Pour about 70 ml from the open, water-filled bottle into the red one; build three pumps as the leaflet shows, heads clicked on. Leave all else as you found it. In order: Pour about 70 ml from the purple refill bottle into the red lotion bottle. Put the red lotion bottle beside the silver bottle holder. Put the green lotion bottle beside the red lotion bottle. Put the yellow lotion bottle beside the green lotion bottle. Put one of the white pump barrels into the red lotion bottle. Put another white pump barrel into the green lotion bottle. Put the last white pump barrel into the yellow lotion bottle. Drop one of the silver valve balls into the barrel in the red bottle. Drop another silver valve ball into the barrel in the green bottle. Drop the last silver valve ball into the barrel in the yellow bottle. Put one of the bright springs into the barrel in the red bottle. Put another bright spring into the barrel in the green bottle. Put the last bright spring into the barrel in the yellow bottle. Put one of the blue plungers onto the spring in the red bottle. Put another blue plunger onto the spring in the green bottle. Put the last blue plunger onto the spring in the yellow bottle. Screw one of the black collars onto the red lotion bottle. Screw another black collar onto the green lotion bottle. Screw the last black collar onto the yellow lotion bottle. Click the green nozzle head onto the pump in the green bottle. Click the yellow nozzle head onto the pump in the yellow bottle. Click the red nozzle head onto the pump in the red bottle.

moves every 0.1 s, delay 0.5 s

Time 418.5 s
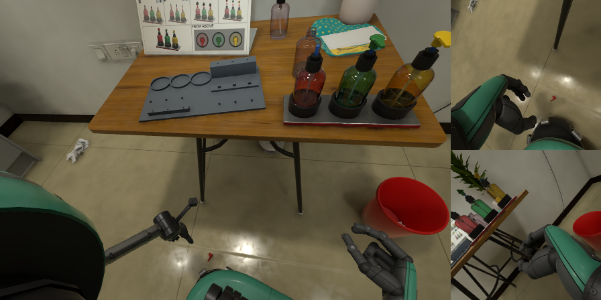C554 R549616274448514584585502552015t515532624i523562625m506562625r490540566l479539560e595570162 L435694292528591471570460441040t515481624i524426626m507426626r490460566l479461559e397585242 E527539

R499522500e503524503 L501522501500500499500e504525495
R500520500e504523503 L501521501e505524494
R500520500501500500500e503522503 L501521501e506525493
R500519500e503522502 L501520501e507524492
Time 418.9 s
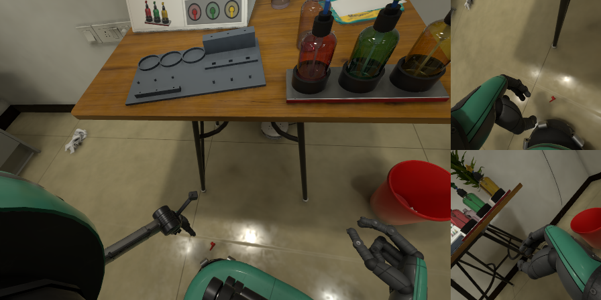C557 R546611268448515584585502553015t515532624i523562625m506562625r490540566l479539560e594564157 L432689285528591471571460442040t515481624i524426626m507426626r490460566l479461559e395579233 E527539

R500515501501500500500e504520503 L501516502e507522491
R500510501e505515502 L502511502501500499500e507518490
Re502509500 L501506502e509513489
R500501500501500500500 L501501502501500500500e508507491
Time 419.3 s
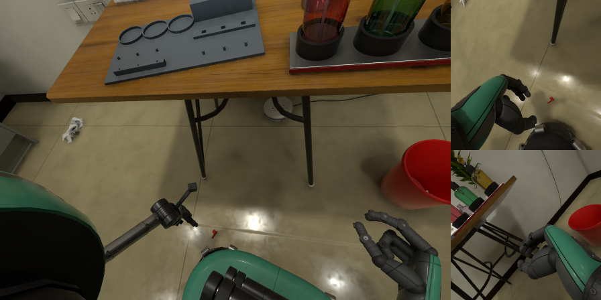C560 R543605262446515583584502554015t515532624i523562625m506562625r490540566l479539560e594559153 L429683278529591471571459443040t515481624i524426626m507426626r490460566l479461559e394574223 E527539

hold
R500501499 L500501499
hold
hold
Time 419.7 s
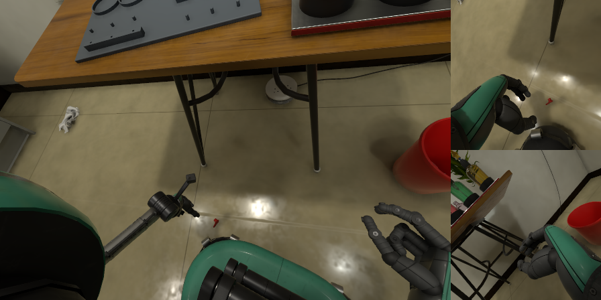C563 R540597257445514582583501555015t515532624i523562625m506562625r490540566l479539560e595553150 L426676272530591472572459443040t515481624i524426626m507426626r490460566l479461559e394570212 E527539

R500501500 L501507499500492498500t500504500i500496500m500496500
L502513498501485497500t500510500i500490500m500490500
L502515498501482496500t500515500i500485500m500485500
L502515498501482496500t500517500i500483500m500483500
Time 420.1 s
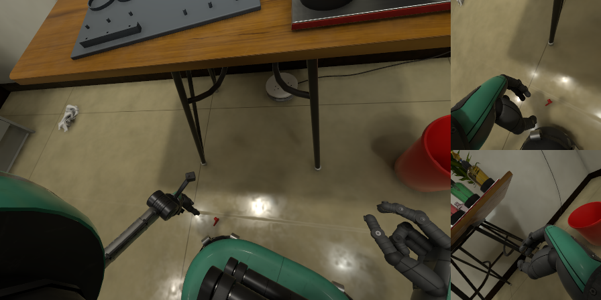C563 R540596257445513583583500555015t515532624i523562625m506562625r490540566l479539560e595553150 L426675273530592473572460443040t515481624i524426626m507426626r490460566l479461559e396571210 E527539

L502515498501481496500t500517500i500485500m500483499
L502515497501481496500t500516499i500485499m500483499
L503515498501481496500t500511499
L503515498501482496500i500495499e515508499
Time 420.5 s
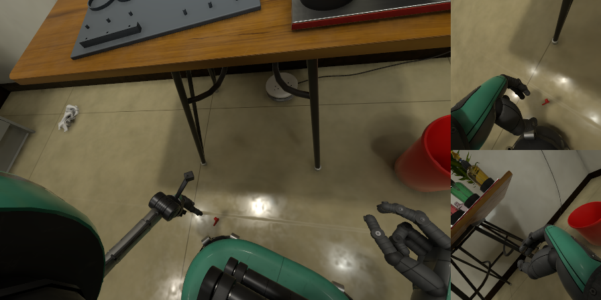C563 R540596257445513583583500555015t515532624i523562625m506562625r490540566l479539560e595553150 L427678272536591478578458453053t515487624i524419626m507419626r490460566l479461559e399573209 E527539

L503515498500482497500e509506502
L503515498500481497500e504505505
L503515497501481496500t500501500e503504505
L502515497501482496500e502504505
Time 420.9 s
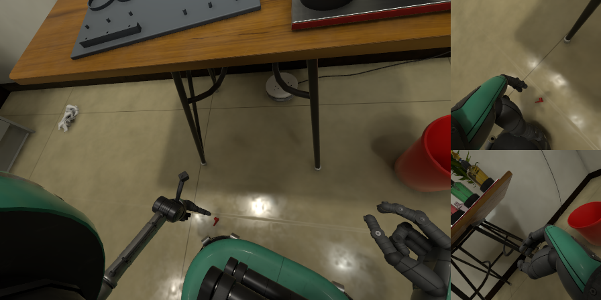C563 R540596257445513583583500555015t515532624i523562625m506562625r490540566l479539560e595553150 L428684272546588490585453474096t515509624i524397625m507397625r490460566l479461559e407577206 E527539

L503515497501482496500e502504506
L502515497500481496500e503505506
L503514498501481496500e507505504
L503515497501482496500e508506504
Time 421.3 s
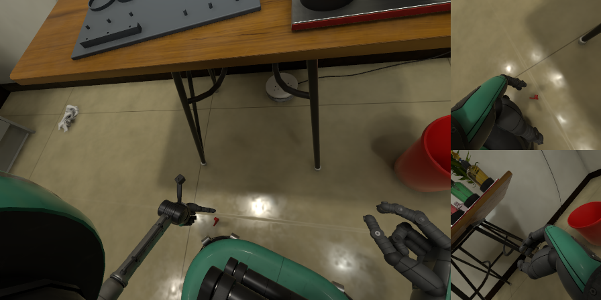C563 R540596257445513583583500555015t515532624i523562625m506562625r490540566l479539560e595553150 L430691272551586504586449497096t515512623i524395624m507394625r490460566l479461559e411580206 E527539

L503515497501482497500e506506505
L503515498500482496500e504506507
L504515497500481496500e505505507
L504514498501481496500e510506506
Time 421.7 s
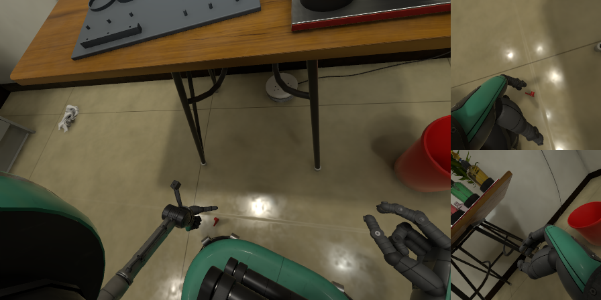C563 R540596257445513583583500555015t515532624i523562625m506562625r490540566l479539560e595553150 L431697271553582519580443519096t515512623i524395624m507394625r490460566l479461559e412582209 E527539

L503514498501482496500e514507503
L503515498501482496500e517508503
L504515498500482497500e517508504
L505514499501483497500
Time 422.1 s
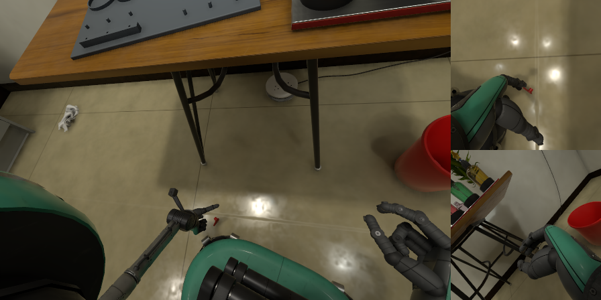C563 R540596257445513583583500555015t515532624i523562625m506562625r490540566l479539560e595553150 L433703271551579534569439538096t515512623i524395624m507394625r490460566l479461559e415584211 E527539

L502516498500489498500
L499517500
L499517500500499500500
L499516500
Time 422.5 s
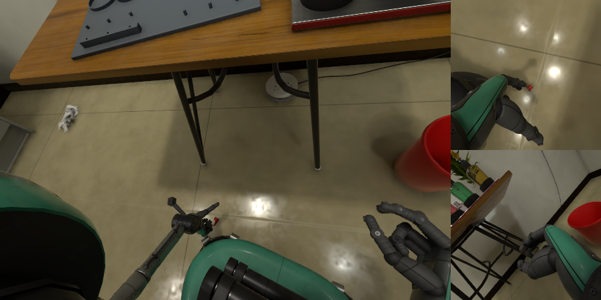C563 R540596257445513583583501555015t515532624i523562625m506562625r490540566l479539560e595553150 L434709270546576547555435552096t515512623i524395624m507394625r490460566l479461559e420587213 E527539

L499510500
hold
L500500499
hold
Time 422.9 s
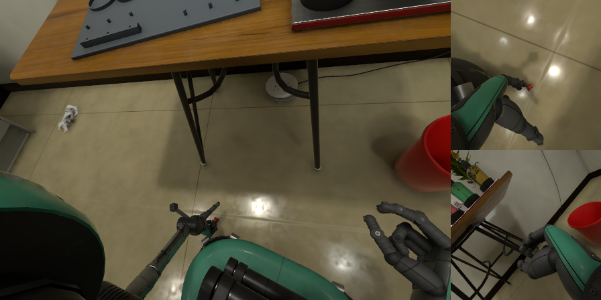C563 R540596257445513583583500555015t515532624i523562625m506562625r490540566l479539560e595553150 L435716271540574554544433560096t515512623i524395624m507394625r490460566l479461559e425591217 E527539

hold
hold
L501503499
L503506498
L503508499
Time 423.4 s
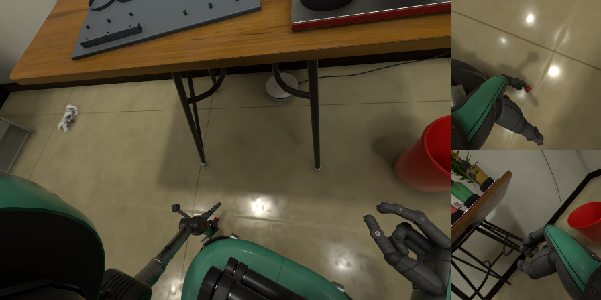C563 R540596257445513583583500555015t515532624i523562625m506562625r490540566l479539560e595553150 L435720270540574554544433560096t515512623i524395624m507394625r490460566l479461559e427592222 E527539

L501507500
L499506500
L499505500
hold
L500501500
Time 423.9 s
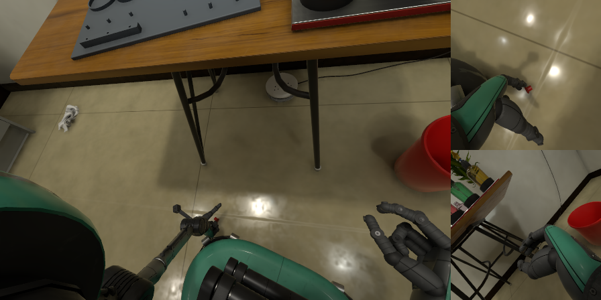C563 R540596257445513583583500555015t515532624i523562625m506562625r490540566l479539560e595553150 L435722270540574554544433560096t515512623i524395624m507394625r490460566l479461559e428593223 E527539

hold
hold
L500501500
L500503500
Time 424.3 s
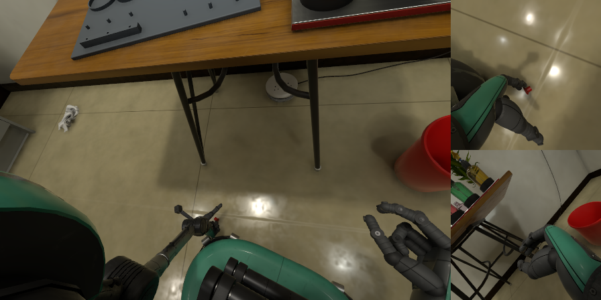C563 R540596257445513583583500555015t515532624i523562625m506562625r490540566l479539560e595553150 L436724270540574554544433560096t515512623i524395624m507394625r490460566l479461559e429594227 E527539

L500504500
L500504500
L500503501
L499503500i499499500
hold
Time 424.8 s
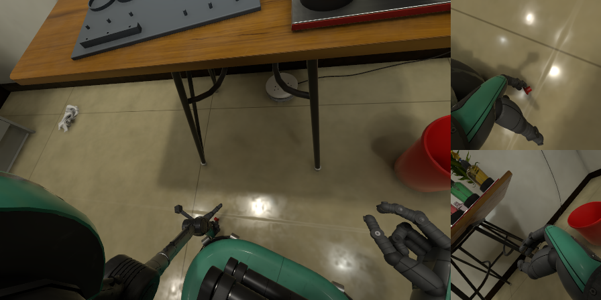C563 R540596257445513583583500555015t515532624i523562625m506562625r490540566l479539560e595553150 L436725270540574554544433560096t515512623i524395624m507394625r490460566l479461559e430594228 E527539

hold
hold
hold
L500501500i500498499m501499501
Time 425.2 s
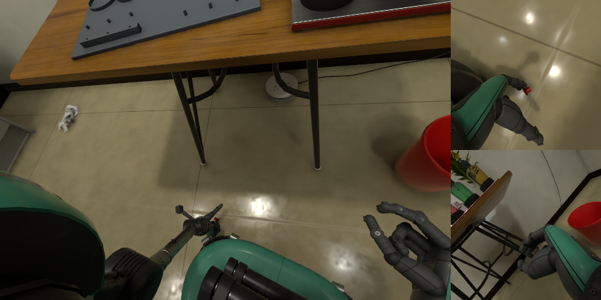C563 R540596257445513583583500555015t515532624i523562625m506562625r490540566l479539560e595553150 L436726270540574554544433560096t515512623i524395624m506394625r490460566l479461559e430595231 E527539

L500502500i500497499m501498501
L500502501
hold
L500501501
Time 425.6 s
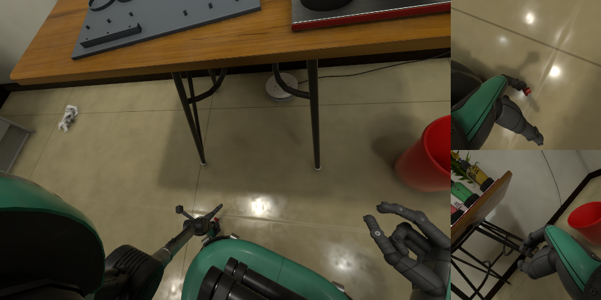C563 R540596257445513583583500555015t515532624i523562625m506562625r490540566l479539560e595553150 L436727270540574554544433560096t515513623i524395625m506395625r490460566l479461559e431595232 E527539

Lm501497499
Li499499500m502497499
L501500501m502496499
L501500501501500500500m502496499
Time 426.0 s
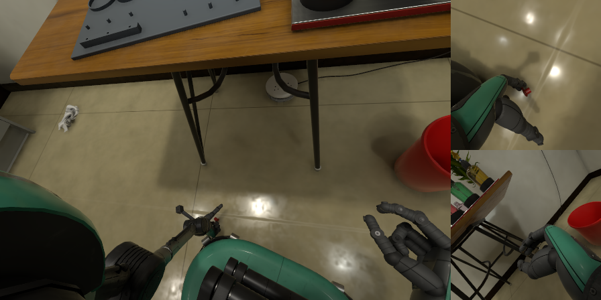C563 R540596257445513583583501555015t515532624i523562625m506562625r490540566l479539560e595553150 L436727270540574554544433560096t515512623i524394624m506395626r490460566l479461559e431595233 E527539

Li500499500m502495499
hold
Lm503495499
hold
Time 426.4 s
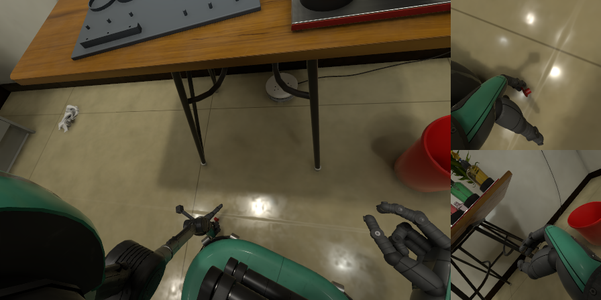C563 R540596257445513583583501555015t515532624i523562625m506562625r490540566l479539560e595553150 L435728270540575553544433560096t515512623i524394624m505395626r490460566l479461559e431595234 E527539

L502498500i500501500
L502496500m502495499
L501495500m502496499
L500495500
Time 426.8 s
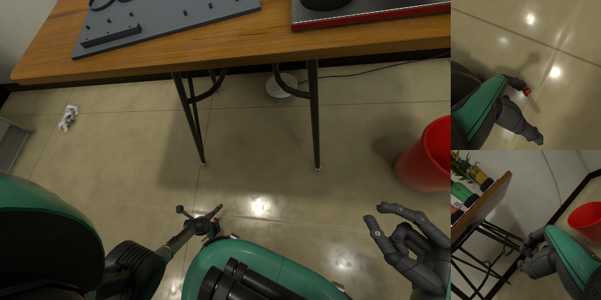C563 R540596257445513583583501555015t515532624i523562625m506562625r490540566l479539560e595553150 L435728270539575553544434561096t515512623i523393624m506395625r490460566l479461559e431595234 E527539

L501494500
L501492499i499501501m500501501
L501491499m500502501
L501491500
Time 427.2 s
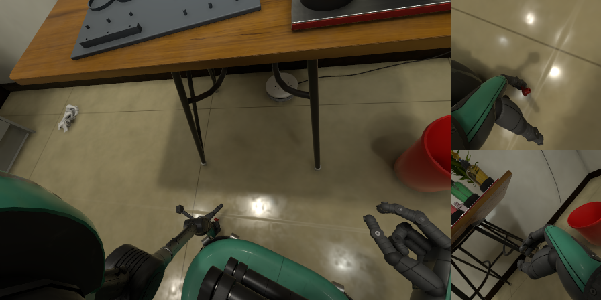C563 R540596257445513583583501555015t515532624i523562625m506562625r490540566l479539560e595553150 L436727270539574554544433560096t515512623i524394624m507391625r490460566l479461559e431595232 E527539

L501491500i499500500m500503500
L500491500m499503500
hold
Li499499499
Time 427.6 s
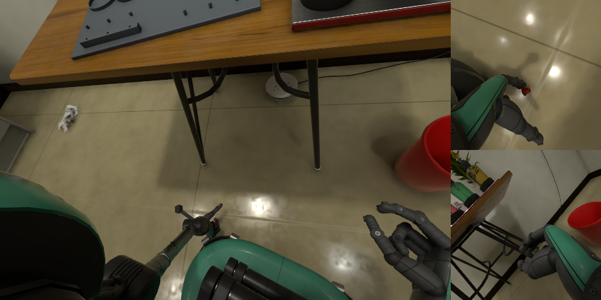C563 R540596257445513583583500555015t515532624i523562625m506562625r490540566l479539560e595553150 L436724270539574554544433560096t515512623i524394624m508390625r490460566l479461559e430594227 E527539

Lm500502500
Li500498499
L500499500i500499500m501502501
Li500501500m501501501
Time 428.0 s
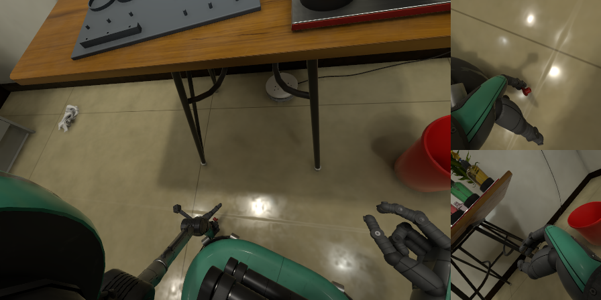C563 R540596257445513583583500555015t515532624i523562625m506562625r490540566l479539560e595553150 L436720270539574554544433560096t515512623i524395625m506393625r490460566l479461559e428593222 E527539

Li500501500
Li500501500
Li499504501
L500499500i499505502
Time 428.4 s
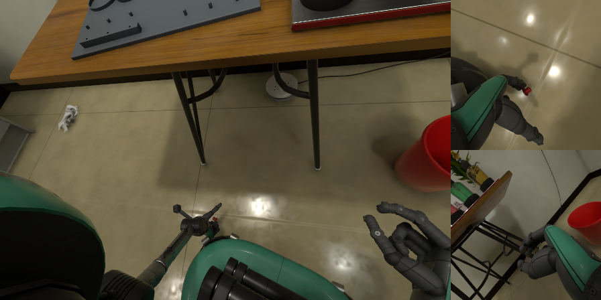C563 R540596257445513583583500555015t515532624i523562625m506562625r490540566l479539560e595553150 L436720270539574554544433560096t515512623i523395624m506394625r490460566l479461559e428593221 E527539

L500495501i499505502m501500500e494498497
L500489501i499504501
L500483502i499501500
L501478502m500499499
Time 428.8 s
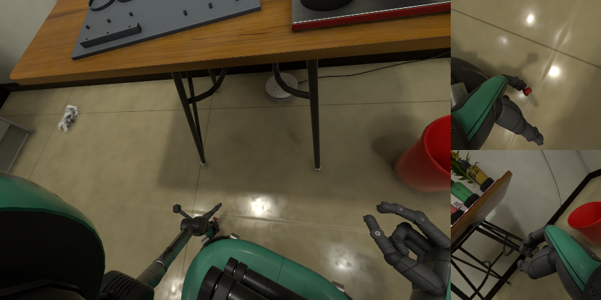C563 R540596257445513583583500555015t515532624i523562625m506562625r490540566l479539560e595553150 L436720270539574554544433560096t515512623i524396624m506394626r490460566l479461559e428593221 E527539

L501474503i499500500
L501472503i500501500
L500472504
L500472504
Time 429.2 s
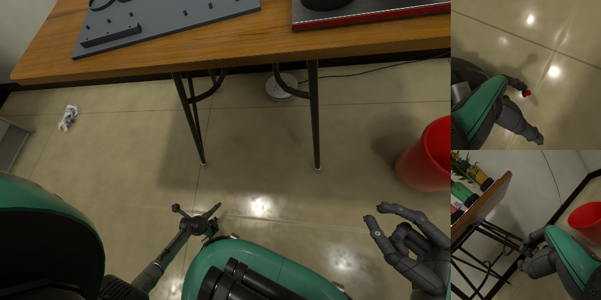C563 R540596257445513583583500555015t515532624i523562625m506562625r490540566l479539560e595553150 L436717270539574554544433560096t515512623i523403626m507394626r490460566l479461559e426592219 E527539

L500472504500501499500i501493499e490489486
L501472504i501492498e489489487
L500472504i501493498e491489487
L500472503i500496499m500501501e494490487
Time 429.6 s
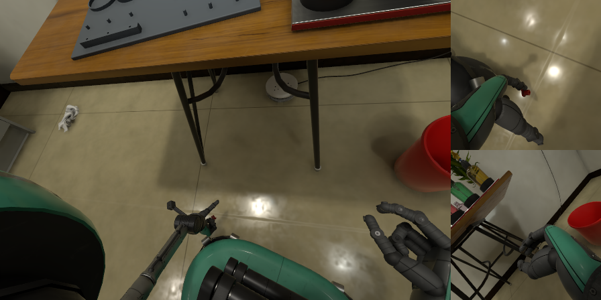C563 R540596257445513583583500555015t515532624i523562625m506562625r490540566l479539560e595553150 L436708271539575554544433560096t515512623i522403626m506393625r490460566l479461559e424588210 E527539

L500472504i500494498e494490488
L500472504i500494498e494490489
L500472504e494490490
L500472504e494490491
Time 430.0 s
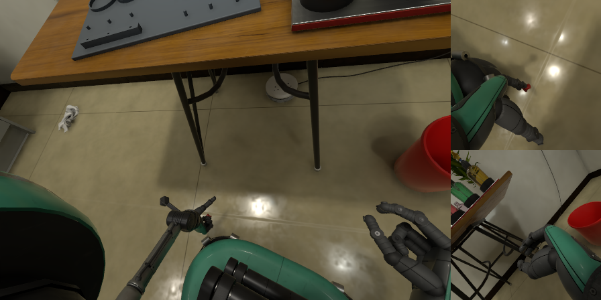C563 R540596257445513583583500555015t515532624i523562625m506562625r490540566l479539560e595553150 L435695273540575554544433560096t515512623i524398626m506393625r490460566l479461559e421583204 E527539

L500473504
L500474504i499499500
L500476503i499500500m500502500
L500479503
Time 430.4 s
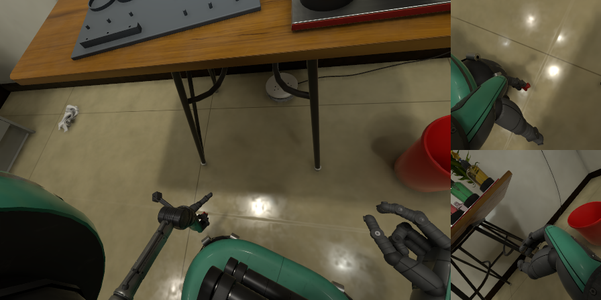C563 R540596257445513583583500555015t515532624i523562625m506562625r490540566l479539560e595554150 L435683275539575554544433560096t515512623i524393624m506393625r490460566l479461559e418579199 E527539

L500484502m501502500
L500488502m501501500
Li499500500
L500498500i500501500
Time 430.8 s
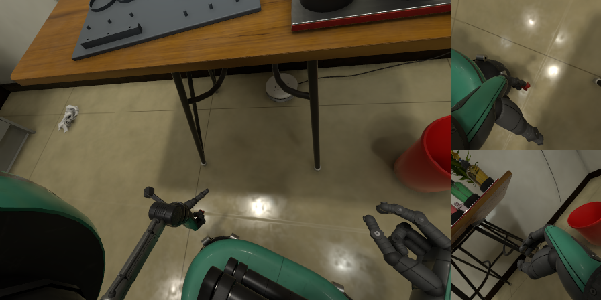C563 R540597257445513583583501555015t515532624i523562625m506562625r490540566l479539560e595554150 L435672276539575554545433560096t515512623i524393624m506393625r490460566l479461559e416576195 E527539

hold
Lm501500500
hold
Li499500500
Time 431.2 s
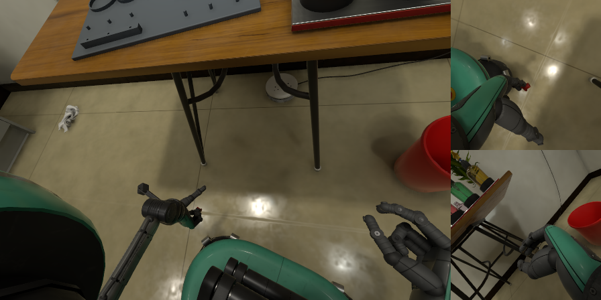C563 R540597257445513583583500555015t515532624i523562625m506562625r490540566l479539560e595554150 L435666277539574554544433560096t515512623i524393624m506394625r490460566l479461559e415574193 E527539

Re505500505
Re510499511
Re512498514
Re511498514
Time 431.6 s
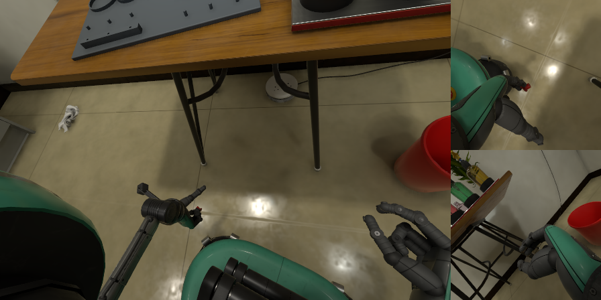C563 R540597257445513583583500555015t515532624i523562625m506562625r490540566l479539560e595554150 L435666277539574554544433560096t515512623i524394624m506394625r490460566l479461559e415573193 E527539

R499502501t500495500i500505500m500505500e507502511 L502499501
R496507504t500490500i500511500m500511500e499509505 L508496504500501499500i499501500
R492511508501500500500t500488500i500513500m500512500 L515492507501502499500i499503500m501499500e500503504
R489514511501499500500 L520489510501503499500i499504501e501505505
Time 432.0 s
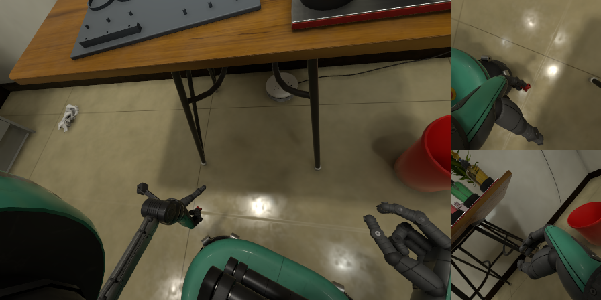C563 R540596257445513583583501555015t515532624i523562625m506562625r490540566l479539560e597553152 L435665277539574554544433560096t515512623i524394624m506394625r490460566l479461559e415573193 E527539

R488517512501499501500i500504500m500504500 L524488511501503499500i499506502e504507506
R487521514501499501500 L528486513501503499500i499507502e507510508
R485523516 L530485514501504499500i499507502e508511509
R483525517501500501500e480529512 L533483516501505499500e509513512
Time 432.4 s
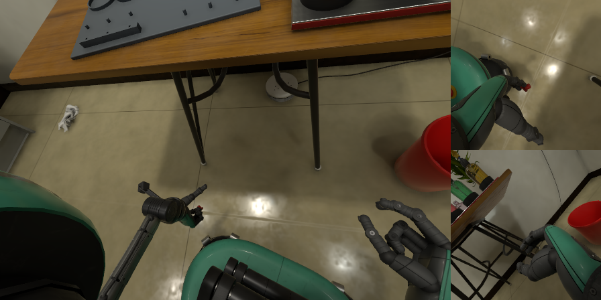C563 R539598258445513583583500555029t515525624i524569625m506569625r490540566l479539560e599554156 L437664278540574554544433559096t515512623i524395624m506394625r490460566l479461559e415574193 E527539

R482526518502499501500e480529516 L535482517501505499500i500494499e510514514
R481528519e478528518 L538481517501505499500i501490498m499500500e512515516
R480530520501499501500 L539481517501505499500i501491498e514516518
R480530521501499501500 L540480519501505499500e515516520
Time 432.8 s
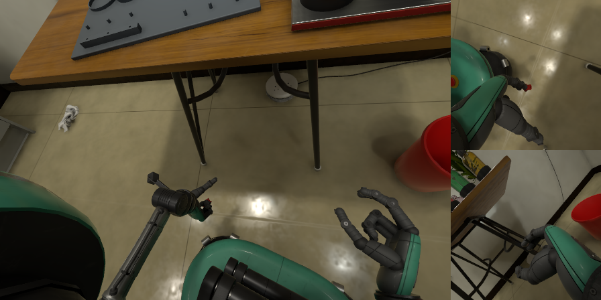C563 R533606264444511582583500556042t514519624i524575625m506575625r490540566l479539560e592565156 L448659283543573553546431556096t515512623i523403626m507393625r490460566l479461559e417576196 E527539

R480530521501499501500 L539480519501505498500e516517522
R480530521501499501500 L539480518501505498500e518516523
R480529520501499501500 L539481518501505499500e519515524
R482527519501499501500 L538481518502505499500e520512525
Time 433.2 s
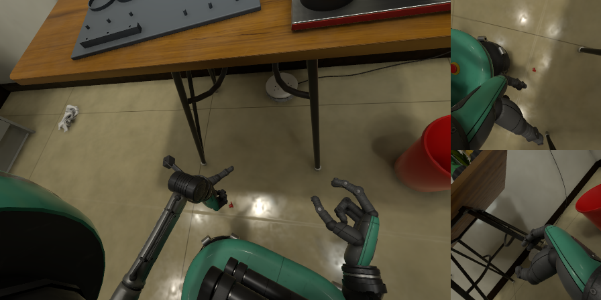C563 R526617272443508582582500557042t514519624i524575625m506575625r490540566l479539560e583577162 L463652290548572551549430552096t515512623i523396625m507393625r490460566l479461559e421582201 E527539

R482527518501499500500 L535482517502505499500e516511526
R484525517501500500500 L532484515501504499500e507510531
R485523516501500501500 L530485514501504499500e506508530
R487520514 L527486512501504499500e511505524
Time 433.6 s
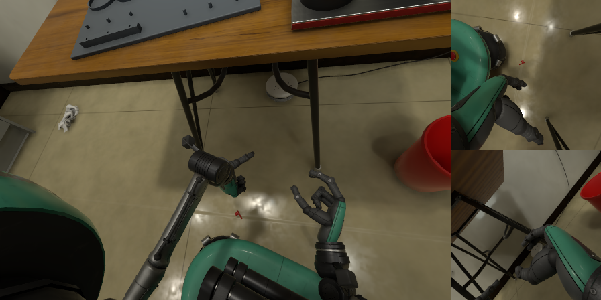C563 R517629281442504582582500558042t514519624i524575625m506575625r490540566l479539560e573587172 L479643297553570548551428548096t515512623i524394624m506393625r490460566l479461559e428589210 E527539

R488517512500499500500 L523488510501503499500e512504520
R490514510500499500500 L519490509500502499500e505503521
R493511508 L514493507500502499500e500502520
R496506504 L507496504e498501512
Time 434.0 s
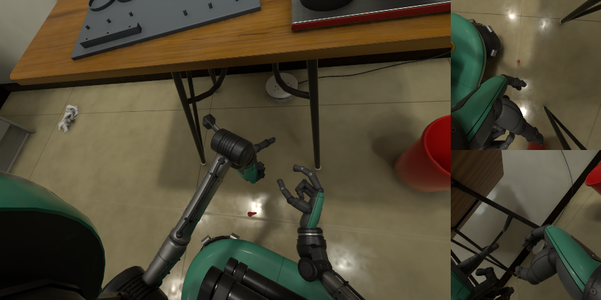C563 R510640288442502581581499558042t514519624i524575625m506575625r490540566l479539560e563593183 L494636304557568546553427543096t515512623i524394624m506393625r490460566l479461559e434594222 E527539

R499502501500500500500
L500499500
R500499500
hold
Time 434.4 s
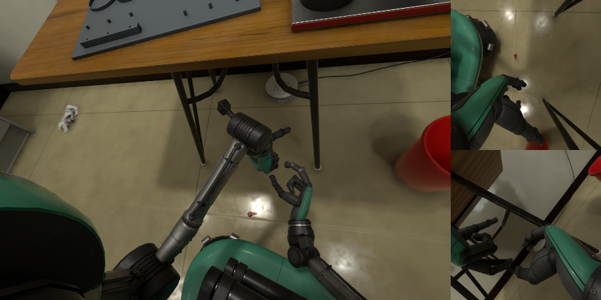C563 R505647293441500581581500559042t514519624i524575625m506575625r490540566l479539560e555596193 L503632308559567544554426540096t515512623i524394624m506393625r490460566l479461559e438596231 E527539

R501499499e503499502 L499500499
R506492494 L492504497500506500500
R512482487499500499500 L482509494500513500500
R515476482498501499500 L476512492500517500500
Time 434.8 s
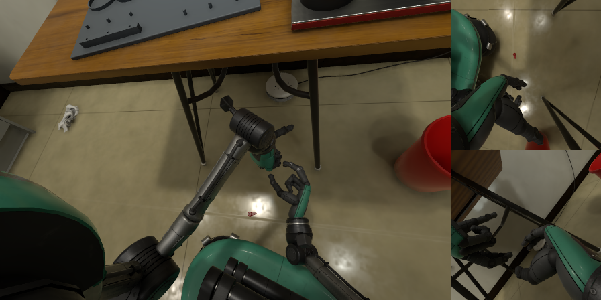C563 R505648294441500581581500559042t514519624i524575625m506575625r490540566l479539560e553596195 L504631309560567544554426540096t515512623i524394624m506393625r490460566l479461559e438596234 E527539

R517474482498501499500 L475511492500518500500
R516474483 L476511493500518500500
R517474483500501499500 L476512492500518500500
R517474483499501499500 L475512492500518500500e468490501
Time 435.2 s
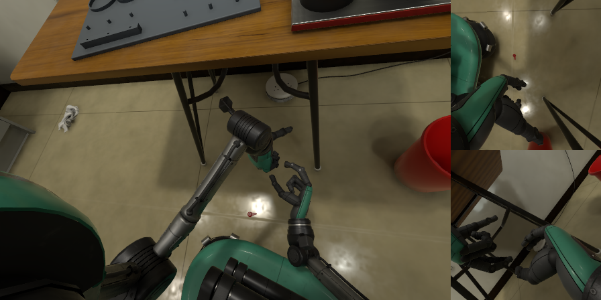C563 R506646292441500581581500559042t514519624i524575625m506575625r490540566l479539560e555595194 L502632308562567541556426536096t515512623i524394624m506393625r490460566l479461559e436596234 E527539

R517474482e524485479 L475511492500518500500
R516475482499501499500e523484481 L476511493500518500500
R516475482 L476512492500518500500
R517475483499501499500 L476512492500517500500
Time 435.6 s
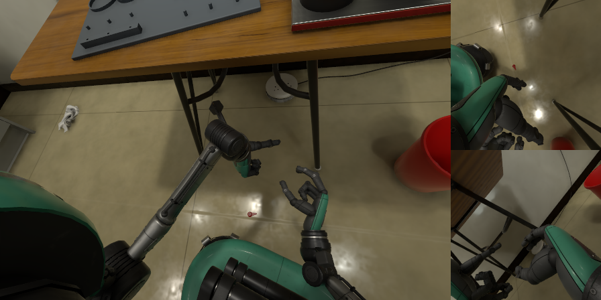C563 R513636285442504581581500558042t514519624i524575625m506575625r490540566l479539560e566592181 L493637304570567524564426521096t515512623i524394624m506393625r490460566l479461559e424593233 E527539

R517474483 L476512493500517500500
R517474483499500500500 L476512493500518500500
R516475483499501500500 L476512492499518500500
R516475483499501499500e524475491 L477514491499518500500
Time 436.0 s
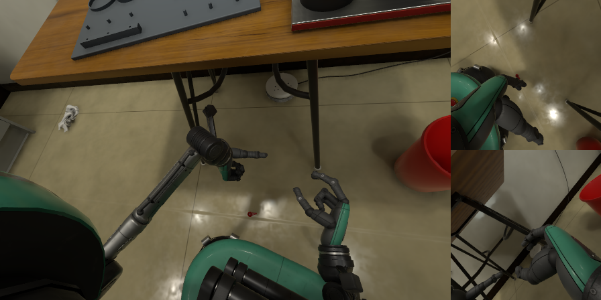C563 R520625277443507582582500557042t514519624i524575625m506575625r490540566l479539560e575586172 L483642300574567505567426503096t515512623i524394624m506393625r490460566l479461559e411589233 E527539

R517475482499501499500e526472494 L479517490500518500500
R518474483499501499500 L479520489500518500500
R517474483 L480520488500518500500
R516475483499500499500 L480520488500518500500
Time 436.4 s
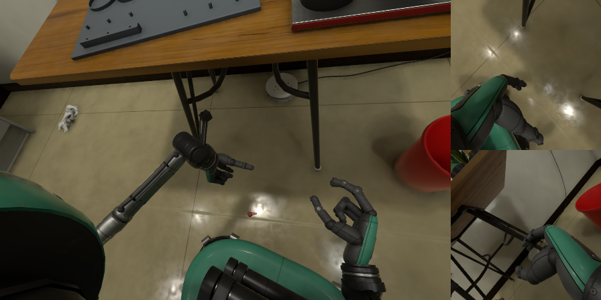C563 R527616271443509582582500557042t514519624i524575625m506575625r490540566l479539560e584577164 L474647297573567488566426488096t515512623i524394624m506393625r490460566l479461559e402583234 E527539

R516476483499501499500 L479520488501518500500
R511483489 L479520489501518500500
R504492496 L480520489500518500500
L480520489500518501500
